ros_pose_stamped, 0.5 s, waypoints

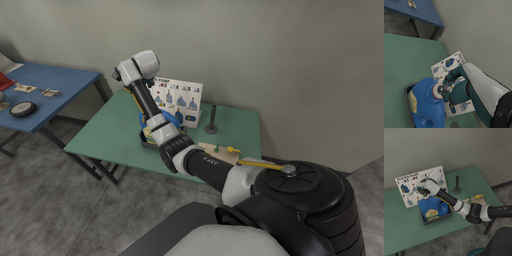R 644 -217 365, 0 0 -100, 99 -14 0, 14, tips 15 31 124, 24 59 125, 6 62 125, -10 43 55, -22 42 50. Base. Head -36 49. Camera 60 -49 804, 52 -39 -76, -59 -81 1
pose: {position: {x: 0.6444, y: -0.2170, z: 0.3651}, orientation: {x: -0.754, y: -0.657, z: 0.000, w: 0.000}}
gripper: {position: 0.0145}
thumb: {thumb_x: 0.0148, thumb_y: 0.0308, thumb_z: 0.1243}
index: {index_x: 0.0242, index_y: 0.0588, index_z: 0.1254}
middle: {middle_x: 0.0063, middle_y: 0.0617, middle_z: 0.1251}
ring: {ring_x: -0.0100, ring_y: 0.0433, ring_z: 0.0554}
little: {little_x: -0.0221, little_y: 0.0418, little_z: 0.0504}
base: {forward: 0.0000, left: 0.0000, turn_left: 0.000}
head: {pan: -0.634, tilt: 0.855}

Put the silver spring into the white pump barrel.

pose: {position: {x: 0.6445, y: -0.2176, z: 0.3513}, orientation: {x: -0.754, y: -0.657, z: 0.001, w: 0.000}}
gripper: {position: 0.0005}
thumb: {thumb_x: 0.0166, thumb_y: 0.0413, thumb_z: 0.1214}
index: {index_x: 0.0226, index_y: 0.0520, index_z: 0.1230}
middle: {middle_x: 0.0061, middle_y: 0.0573, middle_z: 0.1230}
ring: {ring_x: -0.0101, ring_y: 0.0435, ring_z: 0.0553}
little: {little_x: -0.0214, little_y: 0.0409, little_z: 0.0511}
